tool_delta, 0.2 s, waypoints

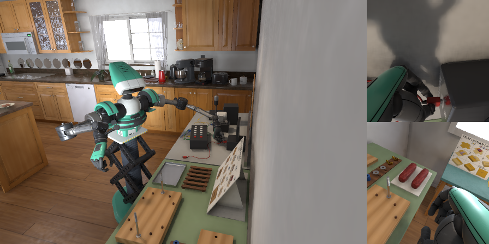R -380 625 938, 33 94 -7, -22 0 -98, 11, tips 17 28 106, 17 66 108, 6 44 74, -10 40 66, -22 40 59. L 300 855 1636, 29 10 -95, 19 -98 -4, 0, tips 12 -37 124, 16 -57 126, 7 -45 62, -10 -43 55, -22 -42 51. Base. Camera 899, -1 38 92, 100 3 0

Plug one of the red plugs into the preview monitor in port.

R501501501500500500499t500500500i500500500m500500500r500500500l500500499 L510503506506500493500t507476491i505525488m500500500r500501500l501501500 B500500500
